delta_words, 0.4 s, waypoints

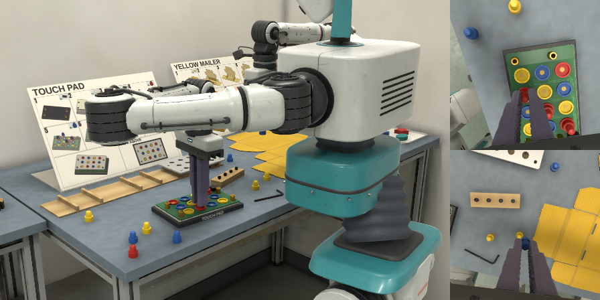R 109 378 1412, 0 100 0, 63 0 77, 12. L -60 488 1142, 0 100 0, -61 0 79, 12. Base. Camera 1354, 0 30 95, 100 0 0

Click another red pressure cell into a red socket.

R right 1 near 1 cw 1 close 12 L tipaway 0 open 11 B500500500
